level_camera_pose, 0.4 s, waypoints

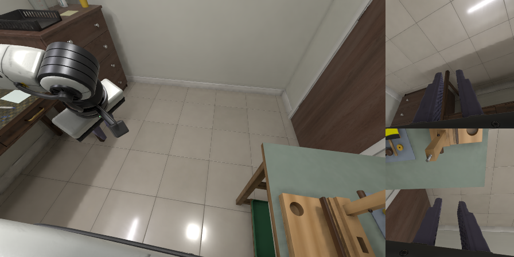R 387 220 169, 22 90 37, -91 5 40, 28. L -249 352 287, -30 90 32, -52 13 -85, 24. Base. Head 10 50. Camera 1365, 0 77 64, 100 0 0
R597555292522590537409505540028 L438588322470590532448513415024 B500500500 E500500

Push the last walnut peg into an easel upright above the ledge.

R597555292521590537409505540028 L438588322470590532448513415023 B487500485
